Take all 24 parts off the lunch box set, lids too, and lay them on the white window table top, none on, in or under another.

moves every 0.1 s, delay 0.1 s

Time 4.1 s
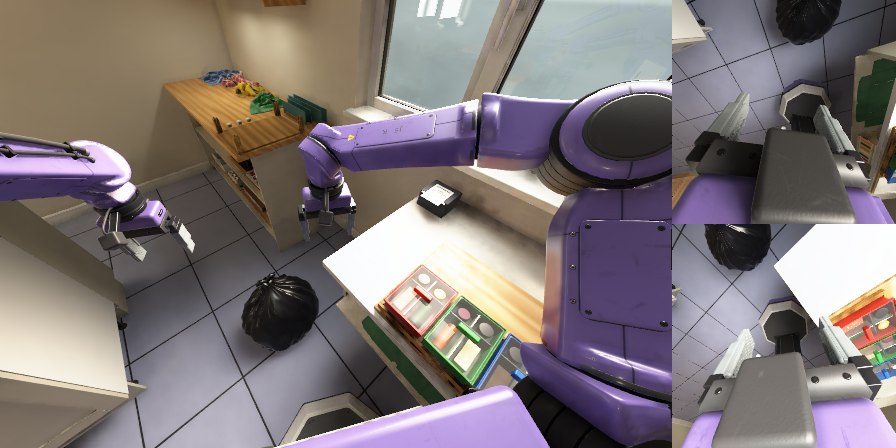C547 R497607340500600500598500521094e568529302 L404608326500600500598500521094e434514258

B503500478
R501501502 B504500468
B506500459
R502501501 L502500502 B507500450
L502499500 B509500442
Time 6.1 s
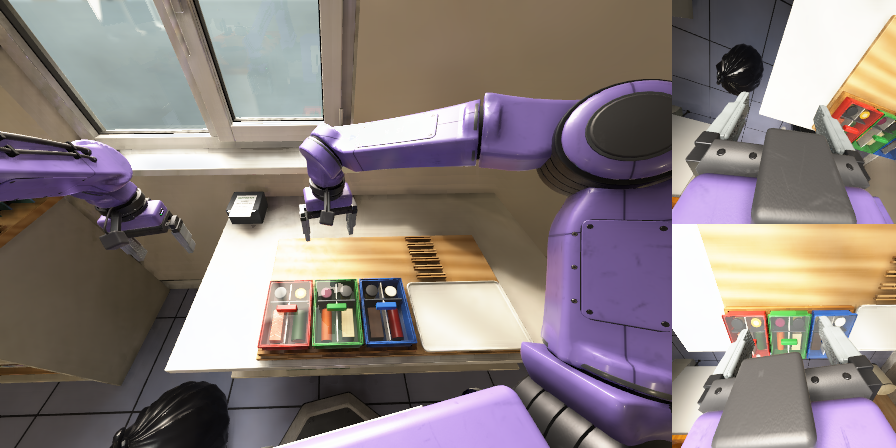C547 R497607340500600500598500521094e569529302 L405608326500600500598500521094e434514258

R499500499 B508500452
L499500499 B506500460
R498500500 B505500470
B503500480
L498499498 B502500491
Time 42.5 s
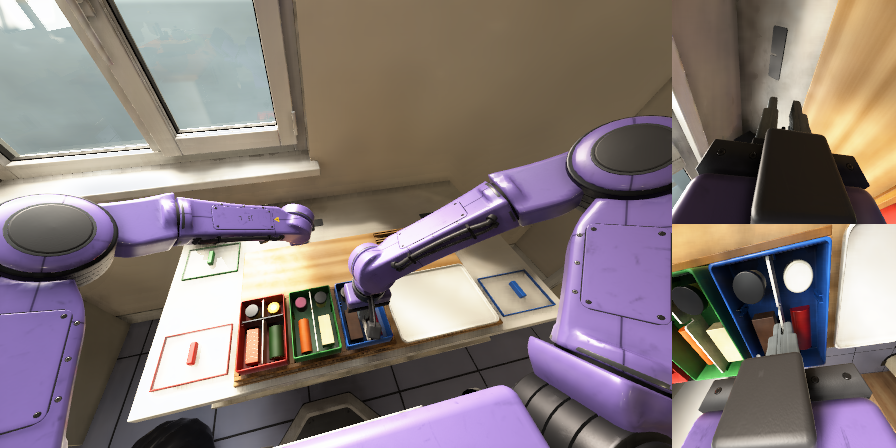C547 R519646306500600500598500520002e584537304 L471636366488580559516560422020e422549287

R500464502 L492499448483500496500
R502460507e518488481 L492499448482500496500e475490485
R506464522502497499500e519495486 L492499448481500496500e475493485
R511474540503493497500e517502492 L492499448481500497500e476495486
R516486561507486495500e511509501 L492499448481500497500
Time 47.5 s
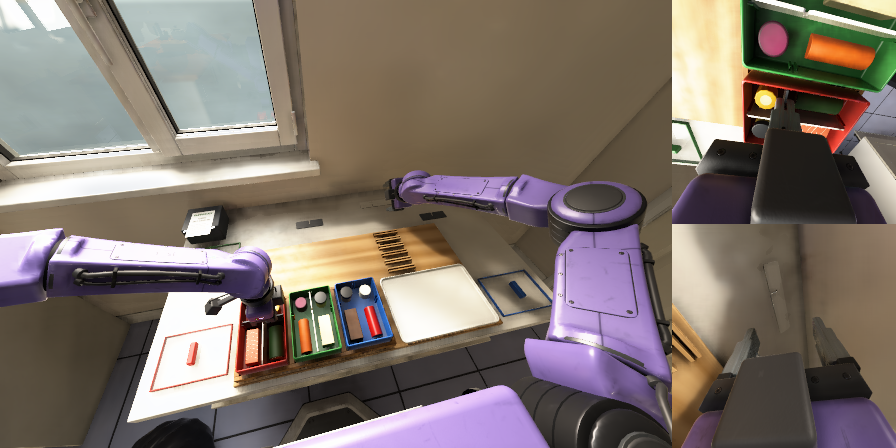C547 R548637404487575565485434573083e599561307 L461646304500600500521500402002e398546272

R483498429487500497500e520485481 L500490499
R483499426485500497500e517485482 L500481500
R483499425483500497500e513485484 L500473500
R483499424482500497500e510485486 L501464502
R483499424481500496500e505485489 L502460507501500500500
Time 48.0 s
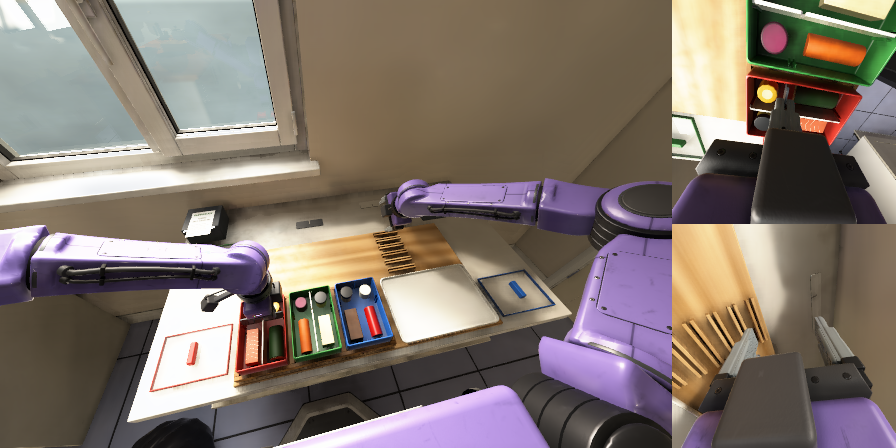C547 R542636377490586550483449584083e606555300 L461638304500600500521500402002e397543269

R483499423480500496500e502485491 L507466522503500501500
R483499424480500496500e501485492 L512476540506500501500
R483499424480500496500e498485494 L519490561512500503500
R483499424480499496500e496485496 L523501577518500504500e537505531
R484498424481499496500e494485497 L527508588525500505500e544508534
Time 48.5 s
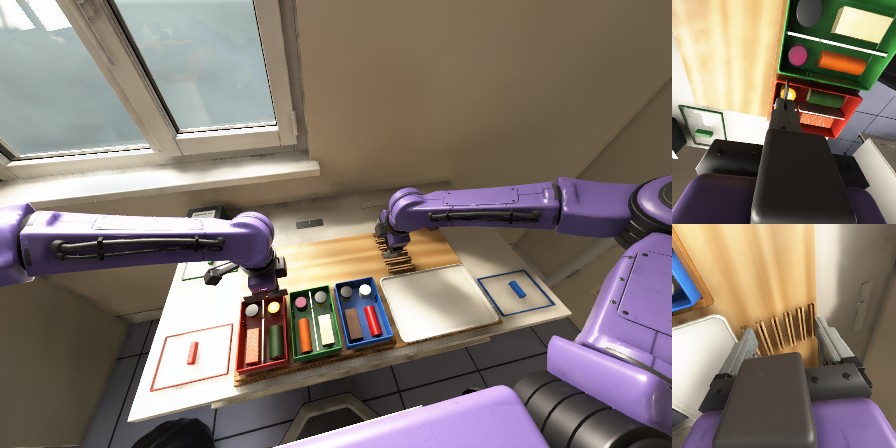C547 R536636351494595530481470593083e607550297 L465631319497600509521509403002e403540273

R483497423481499496500e493485498 L528511594530501505500e548511534
R483497423482500496500e491485499 L529511596533501506500e552513533
R483497423484500496500 L529512596535501506500e555518531
R484497425485500497500 L529514596534501506500e557525530
R485497429487500498500 L529517593532501506500e558534528
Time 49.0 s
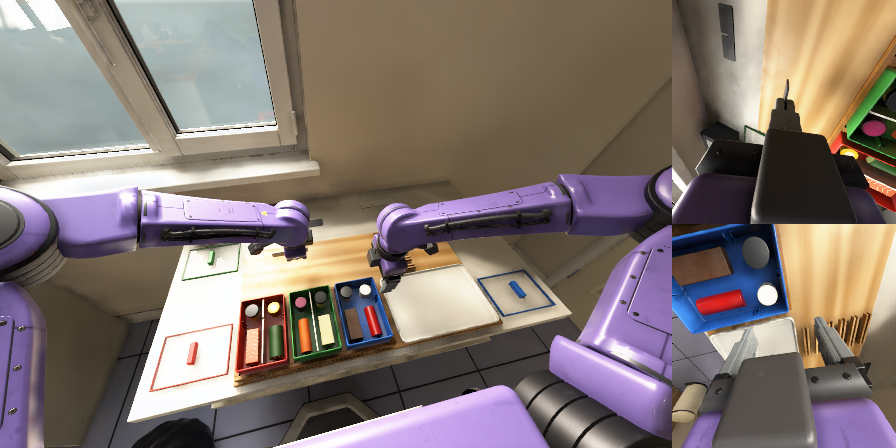C547 R530634323499600509480491598083e604544296 L475635355489588546519547414002e423546286

R486497439490500498500 L528523586528502505500e556543526
R489498452 L525530575523502504500e551551522
R493501469496500499500 L519536556516501503500e542551516
R495503483 L513540536e529547510
R498504493 L507537519
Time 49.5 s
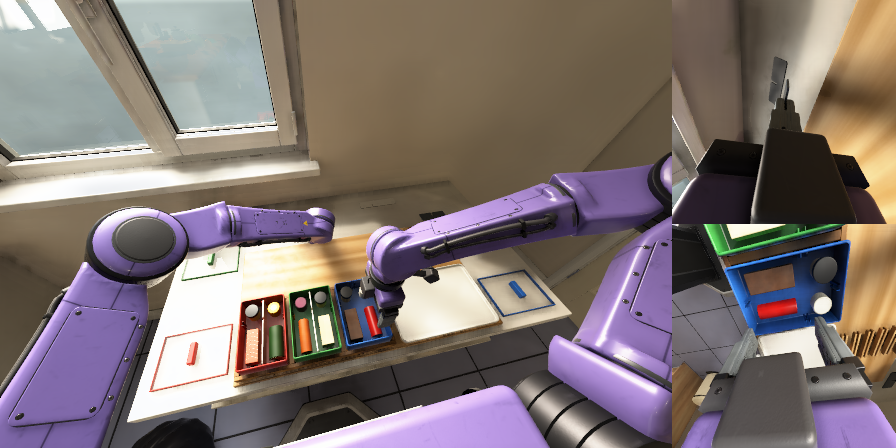C547 R526634305500600501480499598083e600540297 L484646382485572568515569429002e441563294

R499504497 L504531508
L501521502
R500502499
hold
hold
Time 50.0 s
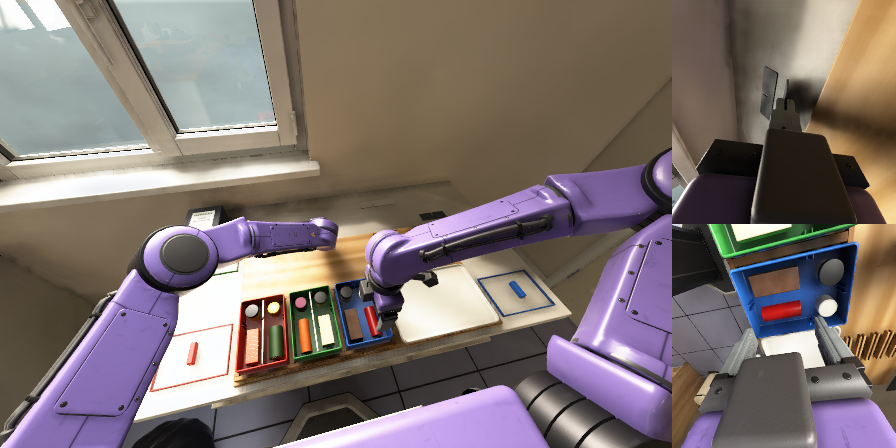C547 R526635305500600500480500598083e599541298 L485654384485571569514571431002e444570295

hold
hold
R500508500 L500500500500500500518
R500516500500499500500 L500499499
R500524500 L501495496
R500527500 L502489491
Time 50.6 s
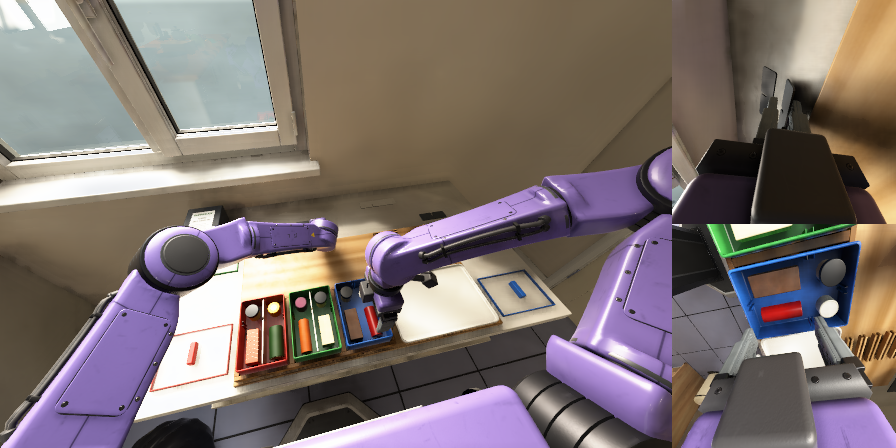C547 R526638305500600500480500598083e598542299 L485654384485571569514571431020e444570295

R500524499 L504481484
R500520498 L505473478
R500516498 L505467475
R501515497 L505463475e490465492
R501514498 L504465479e490470492
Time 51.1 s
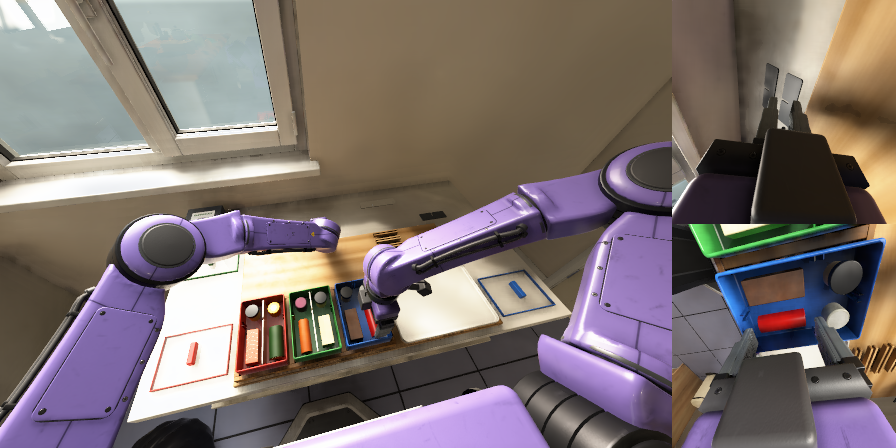C547 R526646305500600500479500598083e595544303 L486646377486571569514571431020e442559293

R501514499 L503470483
R500510500 L502480490
hold
hold
L500498499
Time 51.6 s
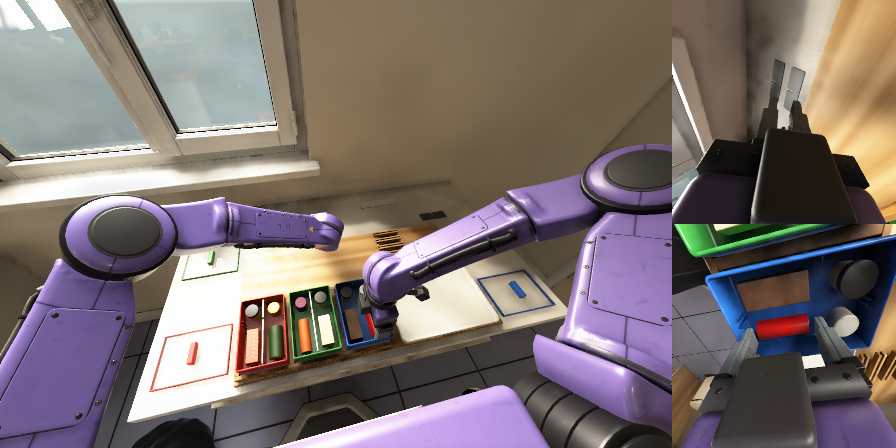C547 R526651304500600500479500598083e594546305 L487637372485571569514571431020e439553291

hold
hold
R500500499500500500483 L496499490499497498500
L492499481498493497500
L487499470496488494500
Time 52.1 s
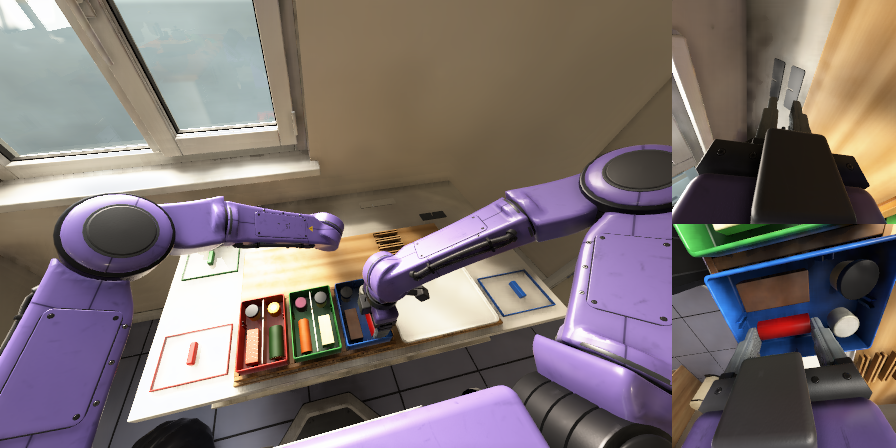C547 R526651304500600500479500598072e594546305 L486637370485571568517570431020e439551290

L484499463495484492500e488483492
R500495500 L482499459494480491500e486483492
R500490500e506498496 L482499458493478490500
R500482500e509495492 L483499459492477490500
R500475500 L483499461492477489500
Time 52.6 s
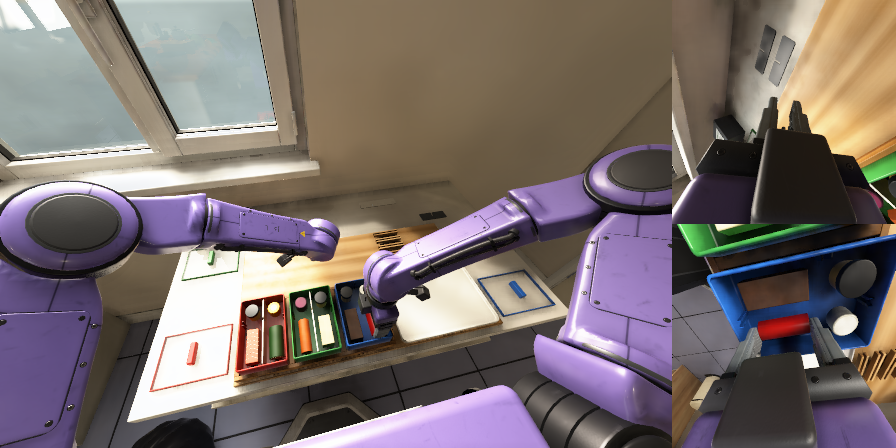C547 R526648304500600500479500598071e595545304 L480636354478579557544560433020e434545287

R501466501 L484499462492477489500
R504460503 L485499463492477489500
R516463510 L486499464492477489500
R531470519e543508468 L486499465492476489500
R549482530e555525462 L487499466492476489500
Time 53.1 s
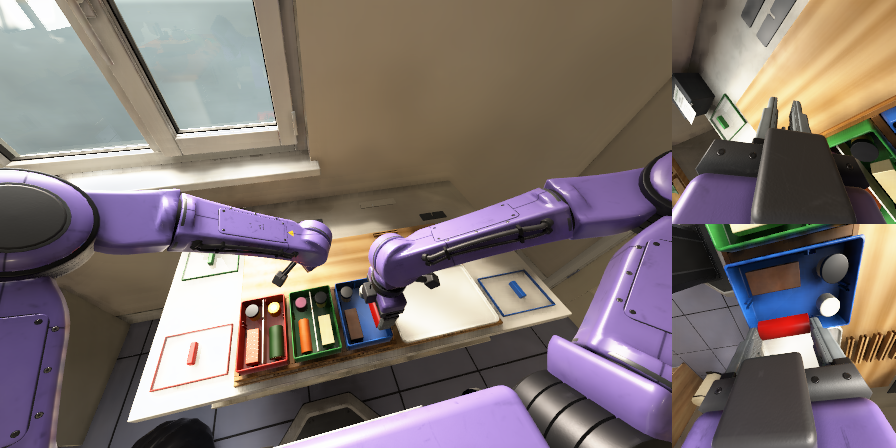C547 R530635307500600500479500598071e604542295 L475636342476587543568547444020e430539284

R564492538e560539457 L488499466492476489500
R573500543e557550455 L488499466492477489500
R577504545500501499500e549557456 L488499466492477489500
R577507546e540562459 L487499466492477489500
R578508546e530564464 L487499466492476489500
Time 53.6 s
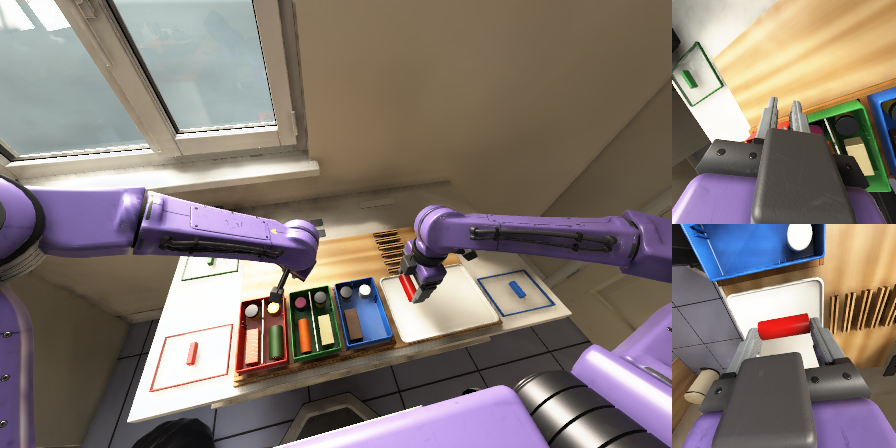C547 R555634322499600500480500598071e625560278 L470636329478594528588531463020e423535279

R579509547 L487499465492476489500
R580508547 L488499465492476489500e475494486
R581508547 L488499463492477488500e473495484
R581508547 L487498462493477488500e471496482
R580507547500501498500 L486498461493477489500e469496479
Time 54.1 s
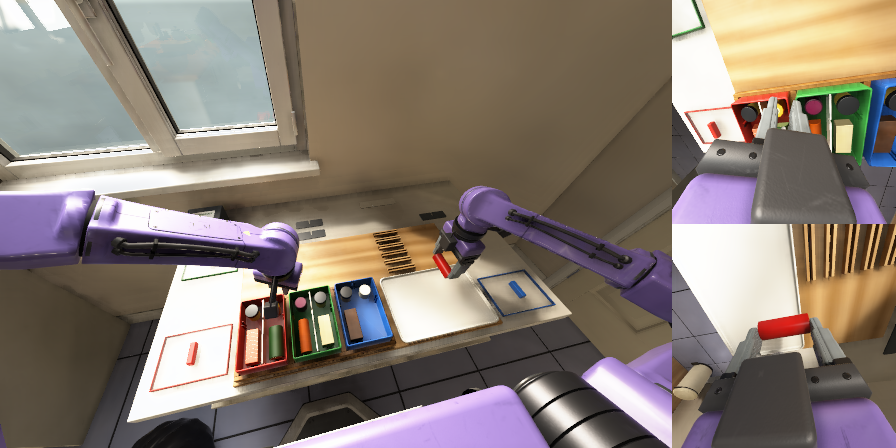C547 R584636340499600500480500598071e630576270 L465635315486598513598515490020e413533274

R580507547 L486498459492477489500
R581507548 L485497458492479490500
R581507548501501499500 L485497457493481490500
R581509548 L486497461495485493500
R579512548 L487498466496490495500
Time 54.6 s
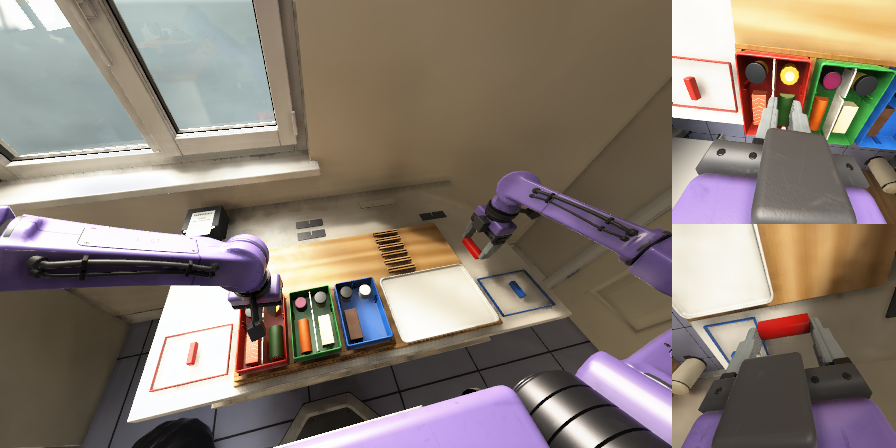C547 R614639358499600498481502598071e626567277 L460634300498600502599502516020e402531264

R574519546 L491500476
R565527542 L495503487498497499500e491502493
R548534532502500498500 L498505495
R530539521 L499505499
R516536511 L500503499500500500500
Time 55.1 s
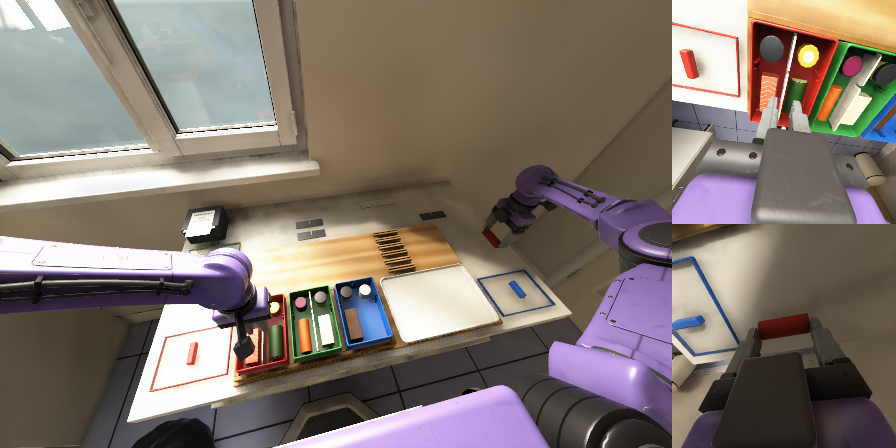C547 R637650372499600499481501598071e615568295 L458635294500600500598500521020e398531260

R507529505
R503519502
hold
hold
hold
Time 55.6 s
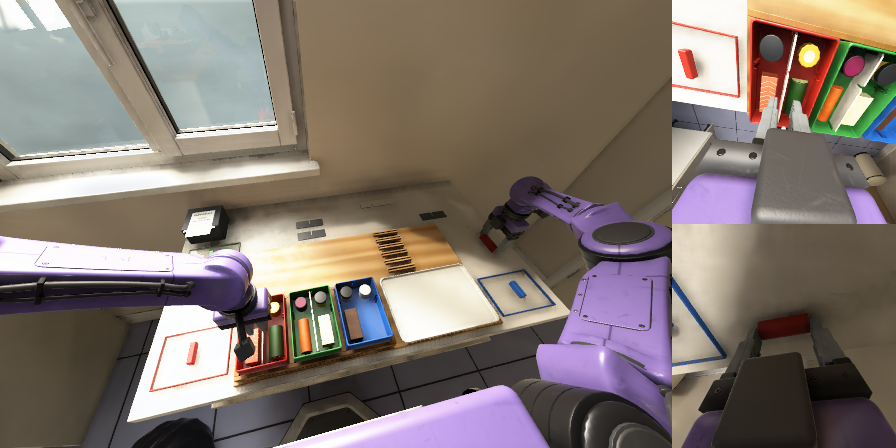C547 R638657373500600500481500598071e612572299 L458635294500600500598500521020e398531260

hold
hold
R500500500500500500514 L500509500500501500500
R500499500 L500519500
R500492500 L500527500
R500482500 L500529500e506512518
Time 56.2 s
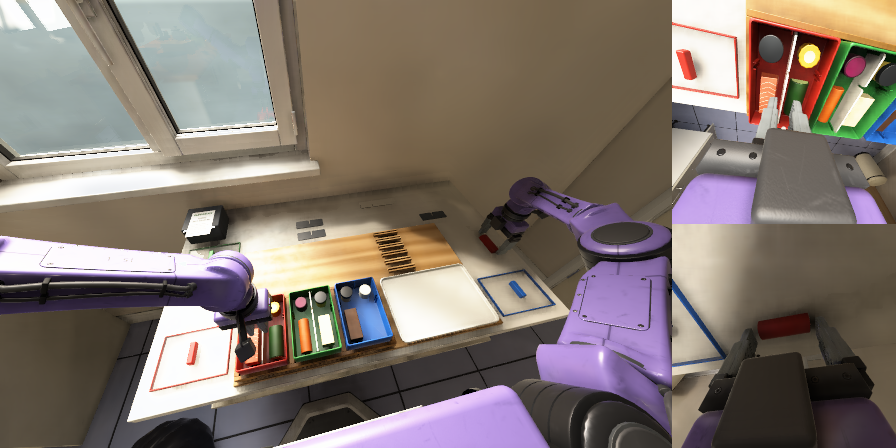C547 R638657373500600500481500598085e612572299 L458638294500600500598500520020e400532263

R500468500 L500525500
R500458499 L500520499
R499455500 L500513499
R499460499
R500473499
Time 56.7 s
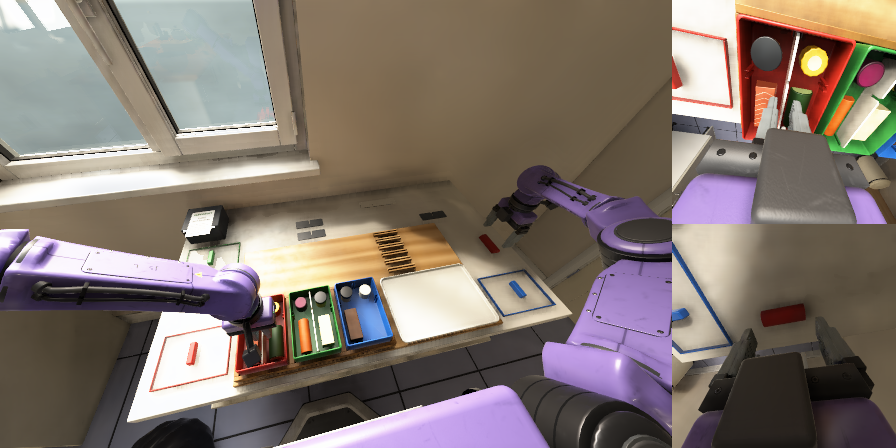C547 R638644373500600500481500598085e615566295 L458646294500600500598500520020e401536268

L500501500
R500494500
hold
hold
hold
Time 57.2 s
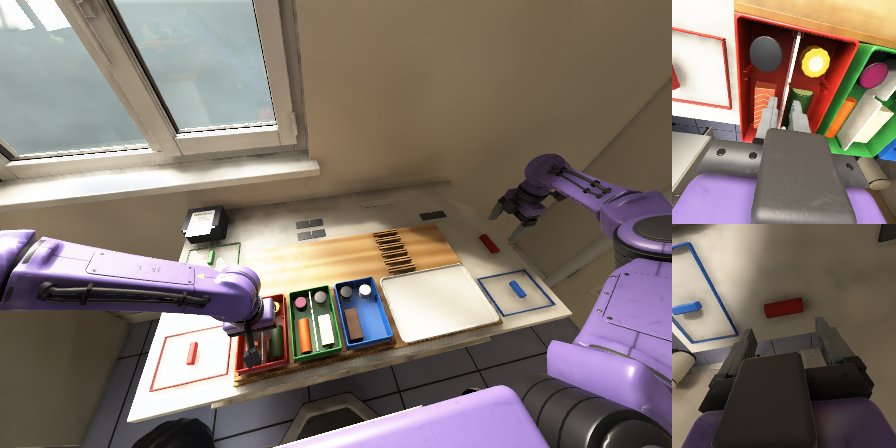C547 R638639373500600500481500598085e615564295 L458647294500600500598500520020e401536268

R490500495500502500460 L500500500500500500480
R478499489500504500460e514496482
R459499479500508500460e521491469
R442498472500512500467e524493463 L500499500
R428497465500516500500e524497461 L500495500
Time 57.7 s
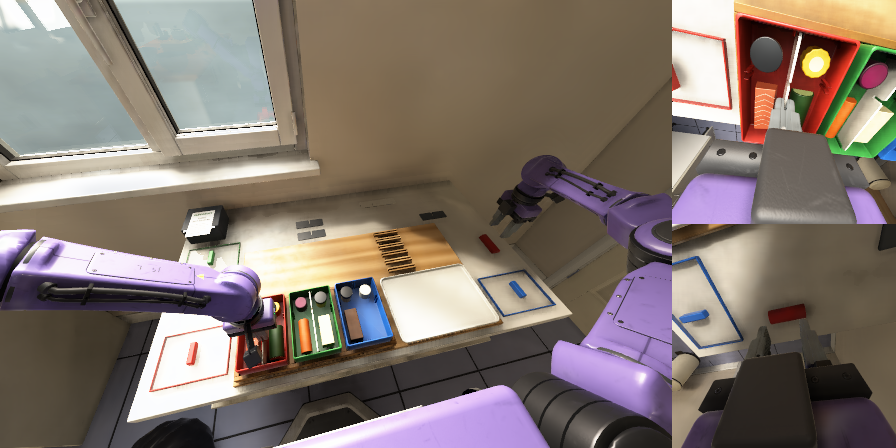C547 R631639369500600500486500599030e620562288 L458647294500600500598500520002e401536268

R419497461500519500500e521502465 L500490500
R414497459500522501500e516504472 L500481500
R412496458500525501500e510501480 L500473500
R412496458500528501500e504495489 L499465502
R412496457499529501500e497484498 L498460507500501500500
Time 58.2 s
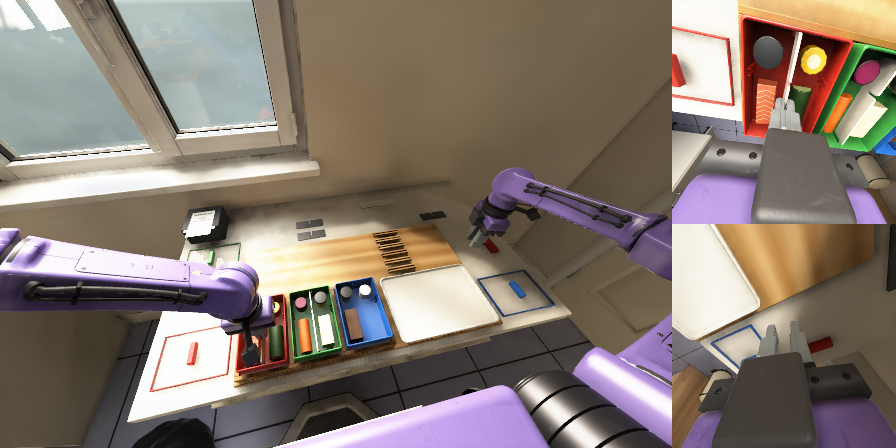C547 R601638355500600501513499599020e626563277 L458641294500600500598500520002e399533263

R413497456499530501500e490474506 L492465522501504502500
R413497456499531501500e482465514 L486474539503509504500
R414497456499532501500e474459520 L478487560505516508500
R414498457499533501500e465455526 L472497576508524512500
R414498457499533501500e455453530 L468504586510531515500
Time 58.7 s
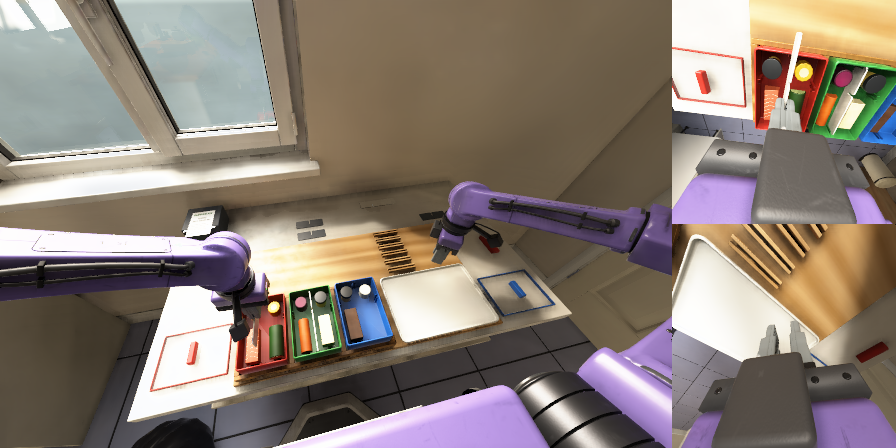C547 R568636340501600501550499587020e619550282 L454631306496600503599504510002e399533263

R413498456499532501500e446453533 L466507591512537518500
R412498456499531501500e437455533 L465509593514541520500
R412497455499531501500e429458531 L465509594516544522500
R412498455499530501500e421462527 L466509595517546523500
R412498456499528502500e416466521 L467508596517547523500
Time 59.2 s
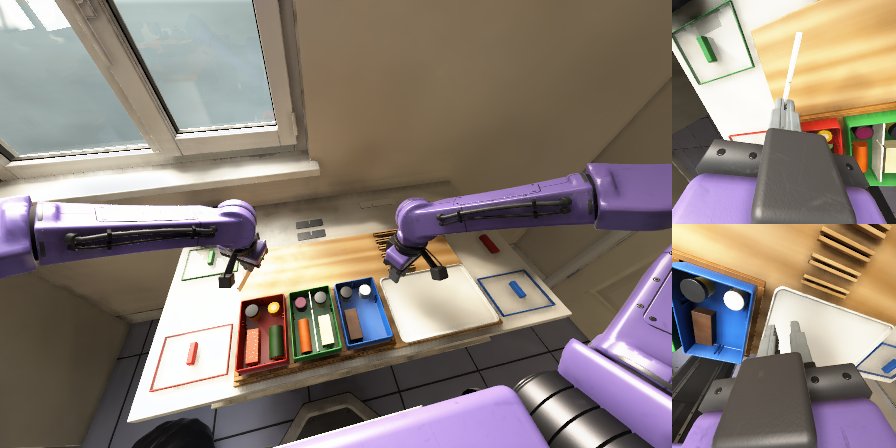C547 R536635324501600501581498559020e595532294 L441633340479595524589528465002e402542274

R412498455499526502500e413472515 L468508596517547523500
R412498456499524502500e412478508 L470508595516545523500
R415498457499521501500e416485502 L470510594515543521500
R421498460499518501500e423491497 L472514592514540520500
R434499466499513501500e438496496 L473521586513535517500
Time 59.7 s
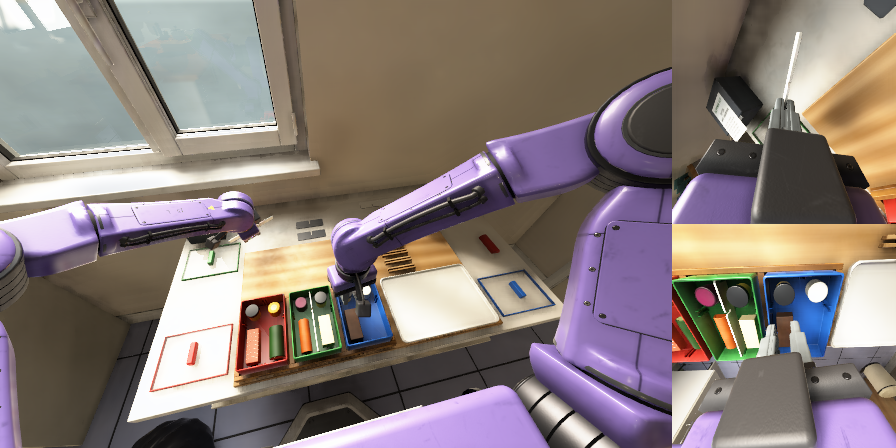C547 R504634308501600501595498530020e563523297 L429637376478581555546558433002e404557282

R449500473499508502500 L476528577511529514500
R467502482 L482536558508519510500
R482503490 L489540538
R492504496 L495537520
R497504498 L498530509502502501500
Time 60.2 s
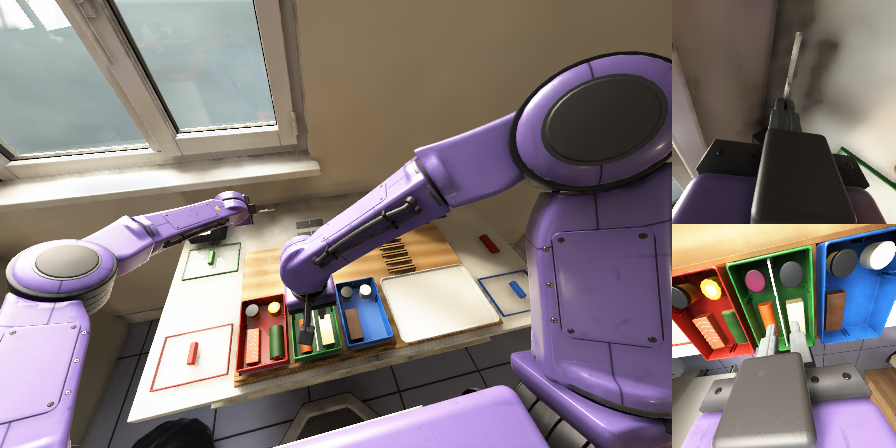C547 R488634300500600500598500521020e551523296 L421650401485572568515570430002e413575289

L500519503
R499502499500500500500 L501511500
R500501500
hold
hold
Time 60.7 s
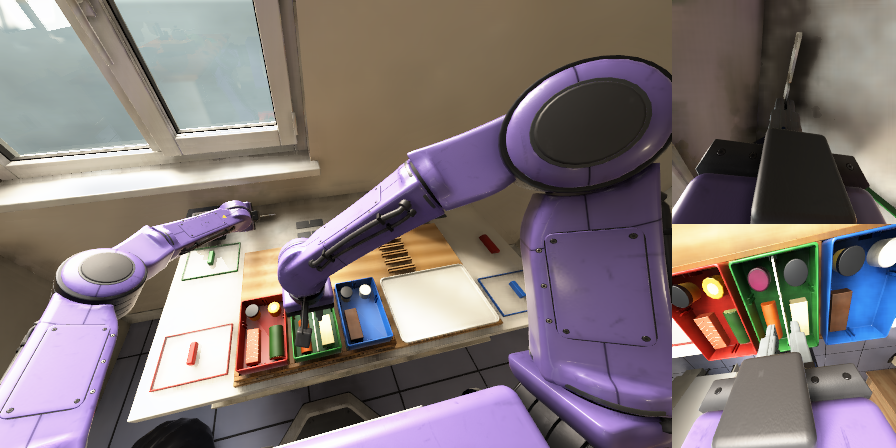C547 R488635300500600500598500521020e550524296 L421655402486571569514571431002e414579290

hold
R501509499 L500500500500500500518
R501519499500501500500 L500499499
R501527499 L501495495
R501528500 L502489490
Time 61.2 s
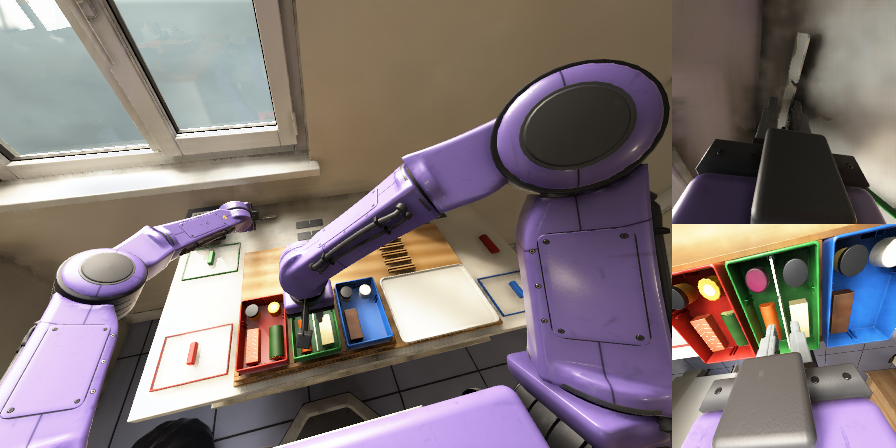C547 R488639300500600500598500521020e547525297 L421655402486571569515571431020e414578290

R501525500 L503480484
R500520500 L505472478e478469489
R500513499 L505465475e475466485
R500507500 L506461475
L505463479
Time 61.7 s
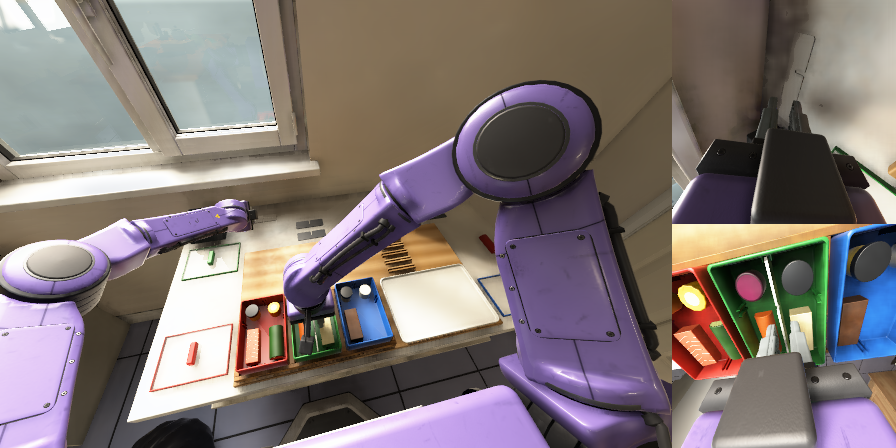C547 R488647300500600500598500520020e542528298 L423645394485571569514571431020e406567286

L504469483
L503480489
hold
hold
hold
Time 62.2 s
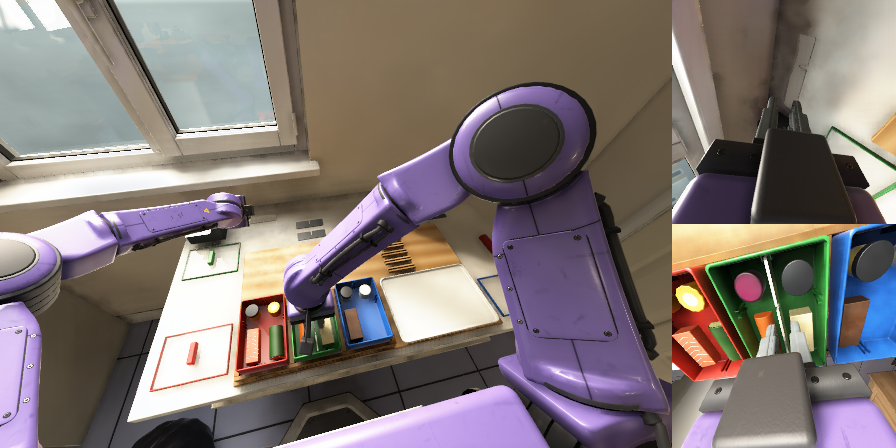C547 R488647300500600500598500520020e542528298 L424637390486571569514571431020e403560282

hold
R500500499500500500480 L503499488498500500540
L507499476497500499540
L511499462494500499540e485485485
R500499500e503502502 L514499452492500498529e483483482
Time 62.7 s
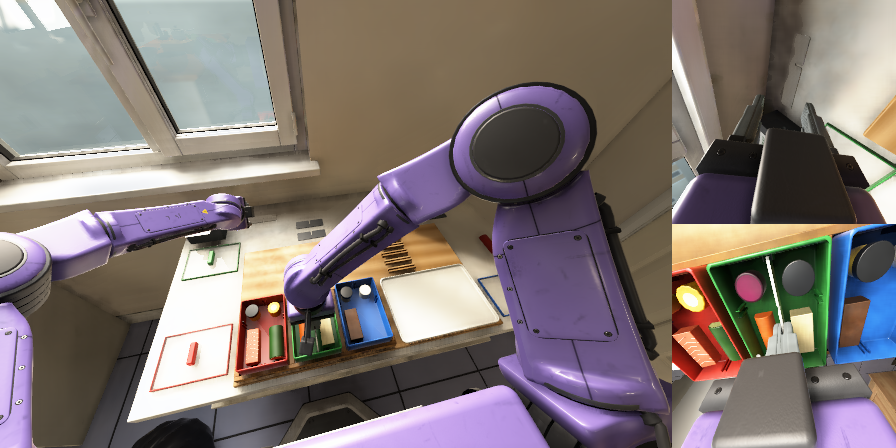C547 R488647300500600500598500520002e542528298 L426637383486573567515568428077e401558280

R500495500e505500502 L516499446490500498500e483482480
R500490500 L516498443488500498500e485481480
R500482500 L517499442487500497500e486481480
R500474500 L517499441485500497500e488482481
R501465501 L517499440484500497500e490483482
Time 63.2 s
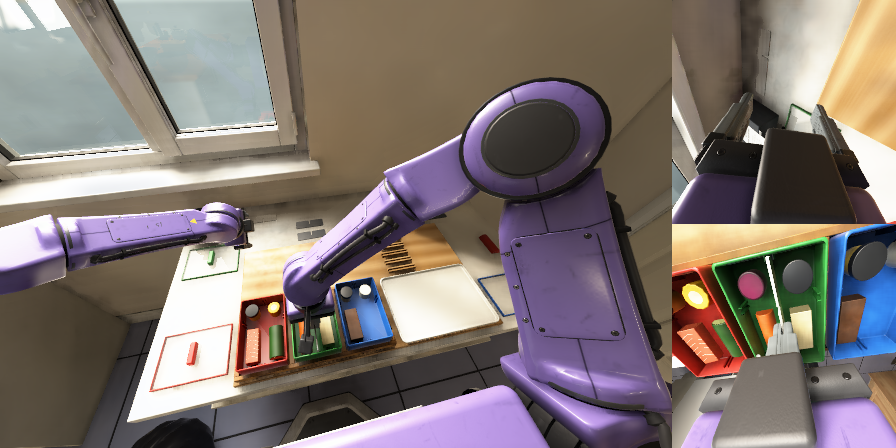C547 R488643300500600500598500520002e546526298 L431636364488582557517558420084e395551273

R501460506 L517499440483500497500e491484482
R504464519501497499500 L517499440483500497500e492486483
R506473537503494498500 L517499440483500497500e492487483
R510485557506487495500 L517499440483500496500e493489484
R513495574510481493500 L517499440483500496500e493489484
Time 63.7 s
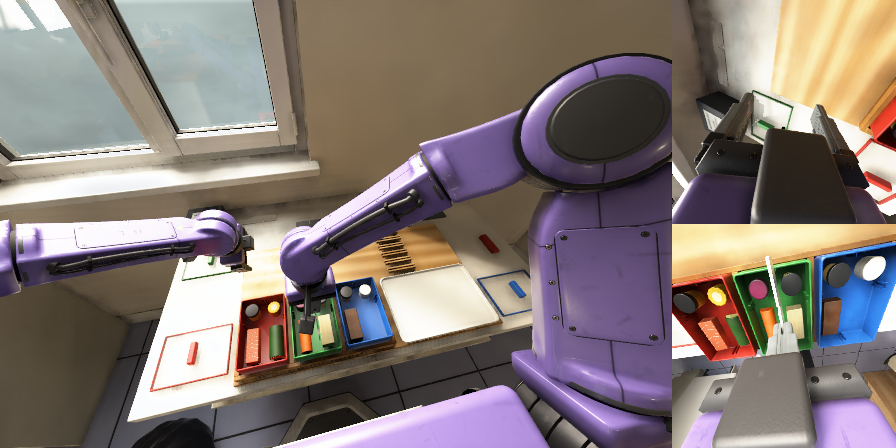C547 R490631309501600502597498525002e554524297 L437636342492592539519540410084e391546266

R515503585513474491500 L517499440483500496500e495490486
R516506591516469490500 L517498440483501497500e495491487
R516508593518465489500 L517498440483501497500e495492487
R516508595520462488500 L517498440484501497500e495493487
R516508595521460487500 L517497441485500497500e496493487
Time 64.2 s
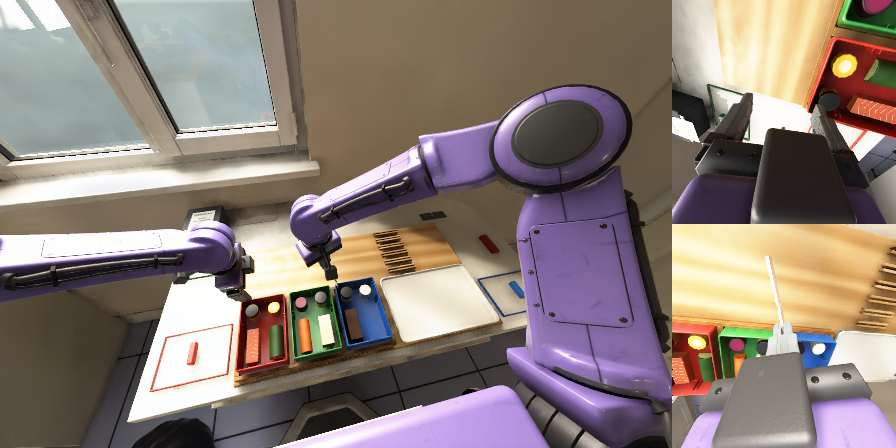C547 R495633341508597523579480558002e555532305 L444635319496598519519519404084e389542260

R515508595522458486500 L516497441486500497500e496493487
R514507595522458486500 L516497441487500498500e496493488
R513507595522458486500 L516497442488500498500e496494488
R512507594521459487500 L515497447491500498500
R512508593521460488500 L513498456493500499500
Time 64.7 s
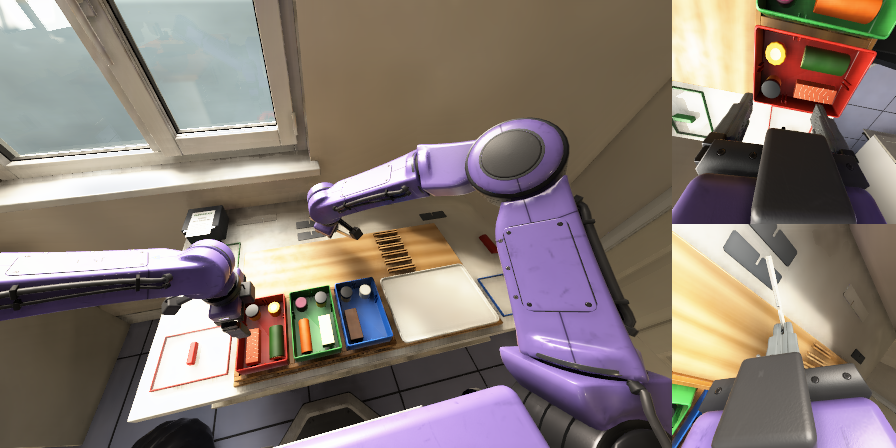C547 R501636381503585553529448580002e558543312 L450634296499600503520503402084e388539256

R512510592519463489500 L509500470
R511514589518466490500e505546518 L505503483
R510521583515471491500e500554517 L502505493
R510529574513476493500 L501505498
R508536555509484495500
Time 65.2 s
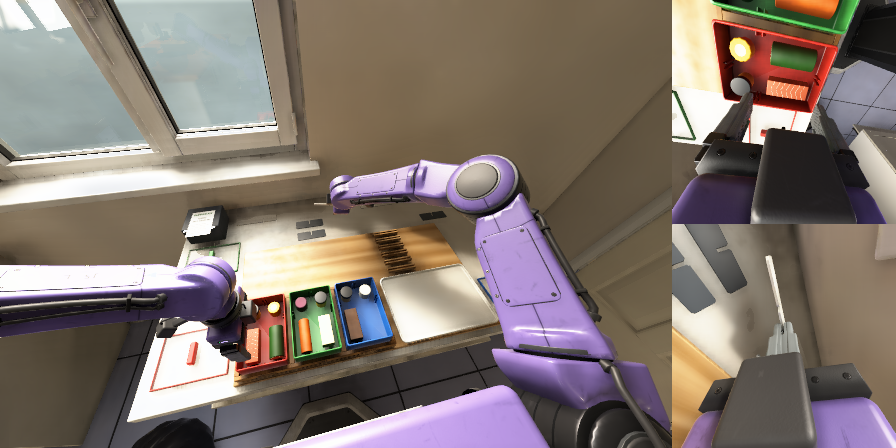C547 R505643412489573567491432573002e559560318 L452635290500600500520500402084e388538255

R505539536
R502535518
R499528508502498500500 L500500499
R499518502
hold
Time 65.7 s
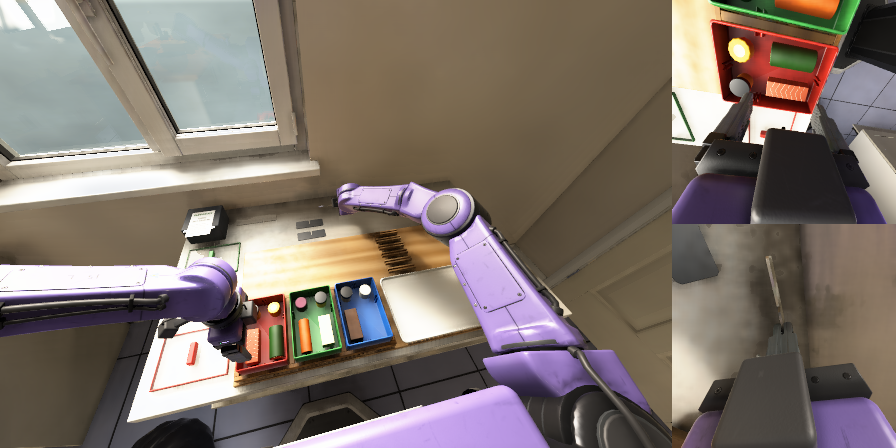C547 R506654419486571569486430570002e554575320 L452635290500600500520500402084e388538255

R499504500
hold
hold
hold
R500500500500500500518 L499508500
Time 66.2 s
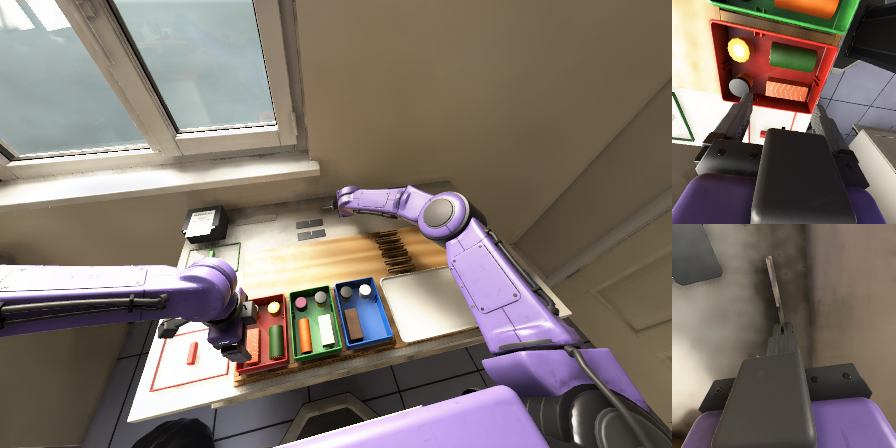C547 R506655419486571569486429569002e554575320 L452635290500600500520500402084e388538255

R501499499 L499516500
R502495495 L499524500500499500500
R502490490 L500527500e501512515
R503481483 L500524499
R504473477e520463497 L500520497
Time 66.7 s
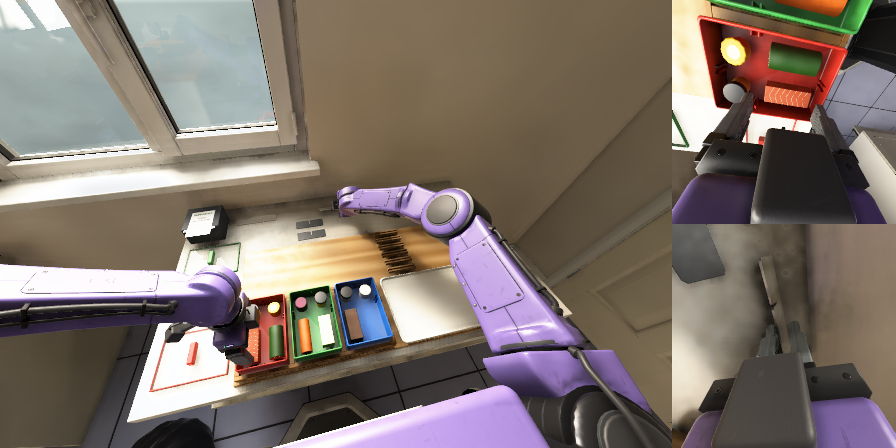C547 R506652416486571569486429569020e556571320 L452644290500600500520500402084e389542259

R505465474e523459495 L500516497
R506461474e525459492 L501515497
R505463479e521464491 L501514498
R503469483e516472492 L500514499
R502479490 L500510500
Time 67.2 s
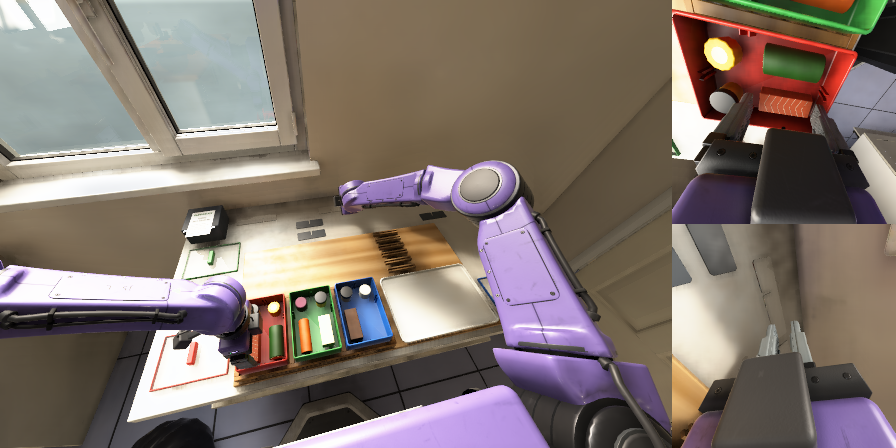C547 R508640408486571569486429569020e564557318 L452649289500600500520500402084e389544263

hold
hold
hold
hold
R500500488498500500540 L500500499500500500483
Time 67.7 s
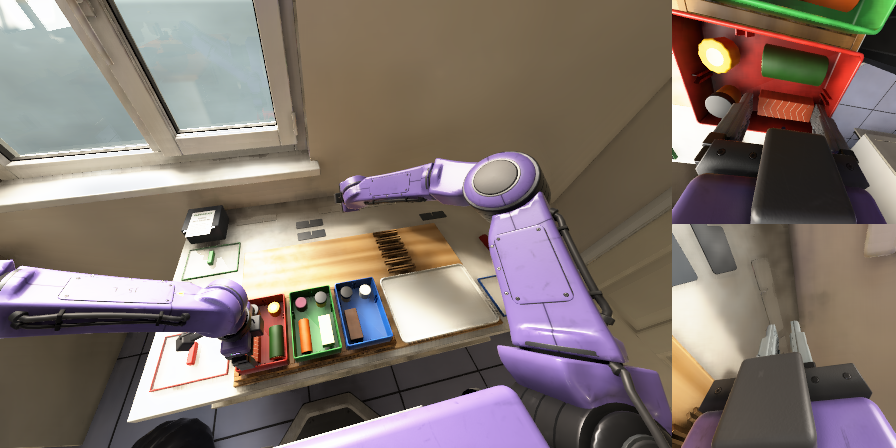C547 R508637407486571569486429569020e565554317 L452650289500600500521500402084e390545264

R501499475497500499540
R502499457494500498540
R503498442491500498532e517474488 L500499500
R503499431487500497500e518472486 L500495500
R503499425484500497500e518472484 L500490500
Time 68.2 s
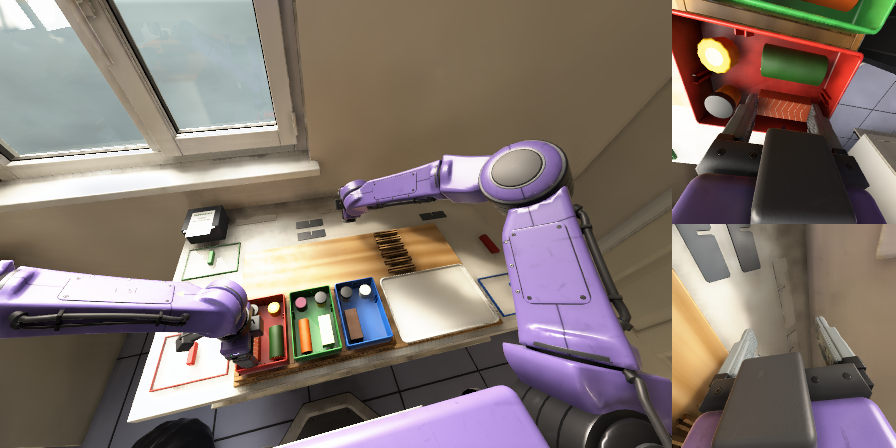C547 R509636392487576563485435575084e570547313 L452650289500600500521500402071e390545264

R503499423482500496500e516473484 L500481500
R504499421481500496500e515476484 L500473500
R504499420479500495500e514479484 L498465500
R504499420479500495500e513482485 L495460502
R504498420478500495500e512484486 L482465507
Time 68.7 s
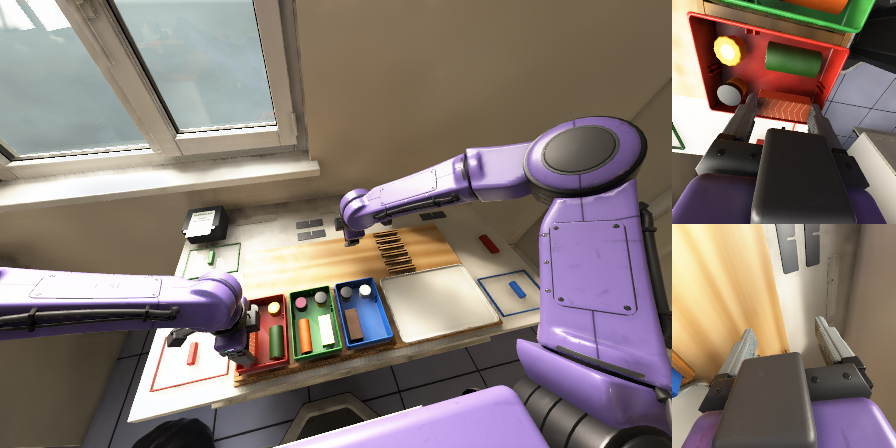C547 R510636363491589544482455588084e575538307 L451640289500600500521500402071e388541257

R503498419478500496500e511486488 L466474514
R503498419478500496500e510488489 L446488522
R503498420479500496500e508489489 L430499527500500500500
R503497420480499495500e507490490 L420507531
R503497420481499496500e505491490 L415511532
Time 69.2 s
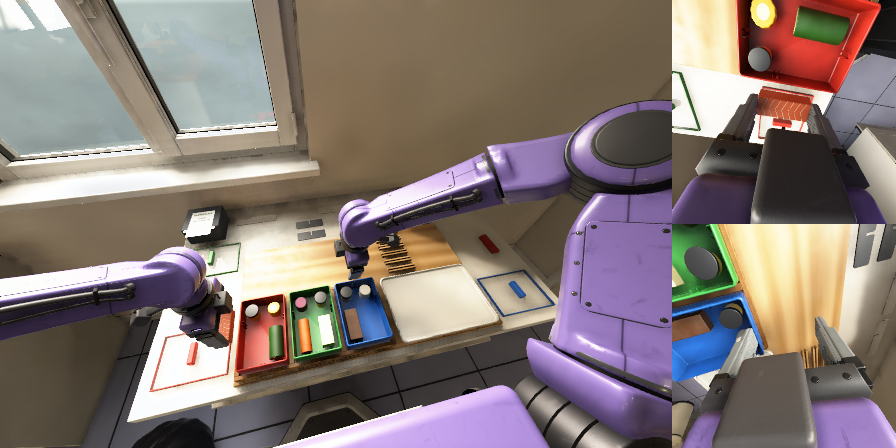C547 R511635333496598519480481596084e579533303 L433635297501600500520500402071e377547243

R503496422483500496500e503491491 L414515533
R504496425485500497500e502491491 L415520532
R504497436489500497500e500491492 L421527530
R503498449 L430534526
R502501467496500499500 L448540519
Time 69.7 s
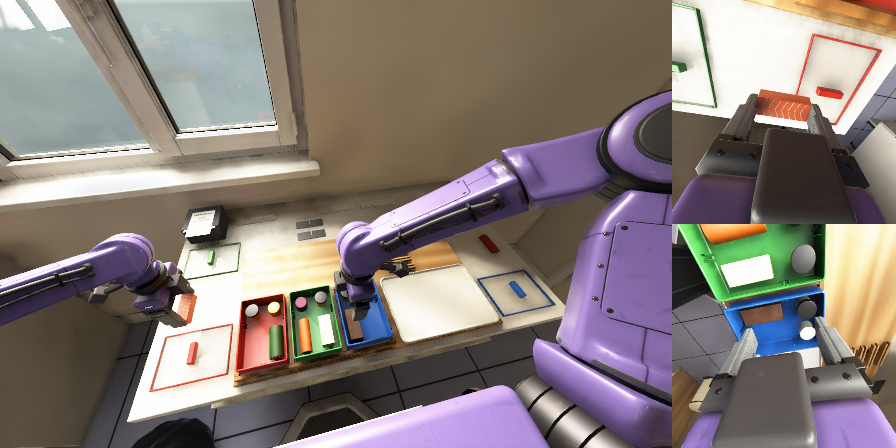C547 R513634307500600502479498598084e580529299 L403642309501600500520499402071e372557237

R500503482 L466542512
R500504493 L482538506
R500505498 L492531503
L497520501
hold
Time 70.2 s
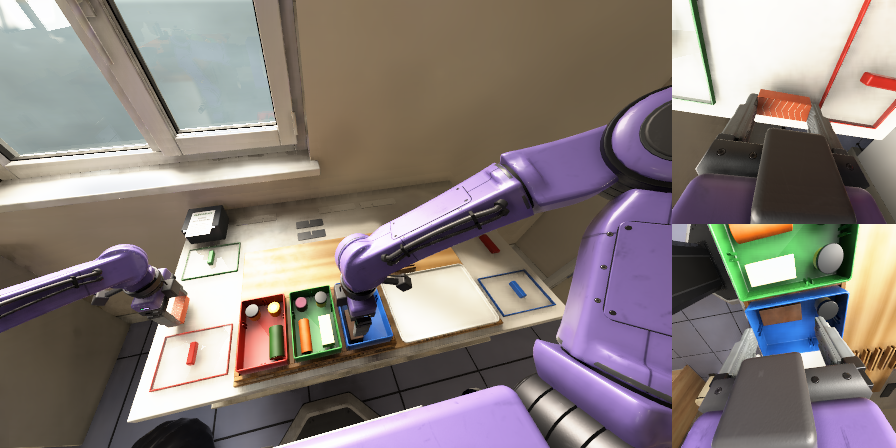C547 R513635302500600500479500598084e579528299 L394655312500600500521500402071e372560241

hold
hold
L500501500
hold
R500501500 L500500500500500500514
R501508500
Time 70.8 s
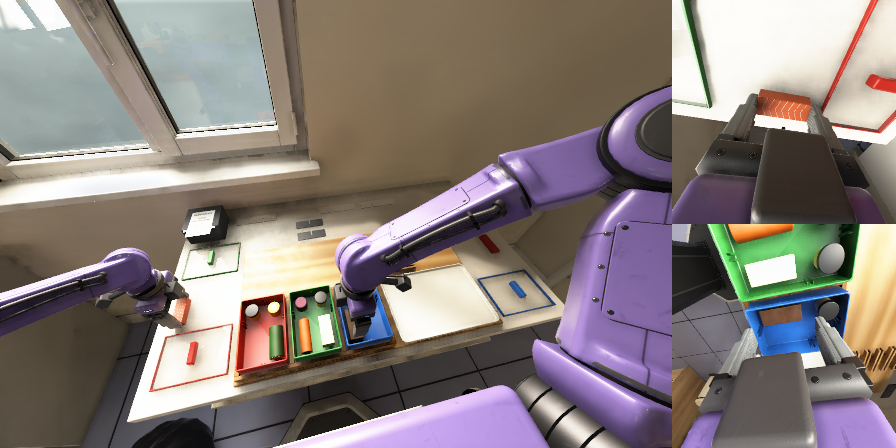C547 R512635302500600500479500598084e578528299 L394657312500600500520500402071e372561242

R501516500 L500498500
R501523500 L501491500
R501526500 L500482500
R501524498 L500468500
R501520497e490509510 L500459499e498493484
